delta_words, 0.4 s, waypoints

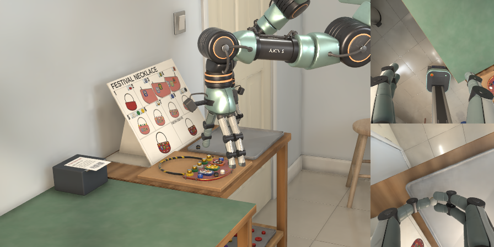R 129 672 2175, 0 100 0, 68 0 -73, 5, tips 0 -12 130, 12 10 131, -12 10 131. L 59 455 1286, 0 100 0, -41 0 91, 126, tips 0 75 145, 12 -74 147, -12 -74 147. Base. Camera 699, -1 29 96, 100 4 0

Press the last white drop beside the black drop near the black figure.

R left 9 up 16 near 142 ccw 9 tipleft 1 close 4t500502499i500499499m500499499 L right 0 B500500500
